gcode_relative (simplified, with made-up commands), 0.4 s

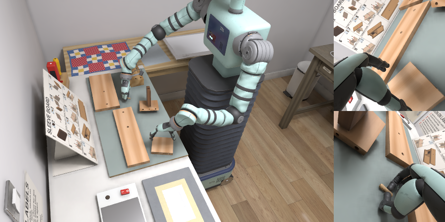R 519 -103 868, 0 0 -100, 52 85 0, 0, tips 15 31 89, 16 47 90, 6 37 54. L 448 282 942, 0 0 -100, -92 40 0, 81, tips 13 11 103, 18 -89 104, 4 -89 106. Base. Camera 746 980 1867, -29 -65 -70, -93 36 5

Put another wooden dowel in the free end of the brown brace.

T1 G91 G1 X0.3 Y0.3 Z13.6 A0.0 B0.0 C0.0 S0.3
